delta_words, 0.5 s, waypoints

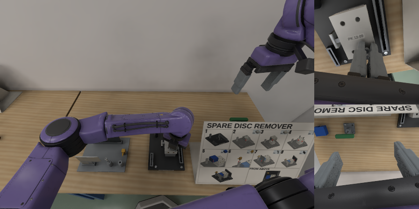R 297 276 310, 0 100 0, -99 0 -14, 94. L 75 561 236, 0 100 1, 90 0 -44, 9. Base. Camera 659, 0 76 65, 100 0 0

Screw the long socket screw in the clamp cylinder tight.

R near 1 L near 2 ccw 22 open 15 B500500500
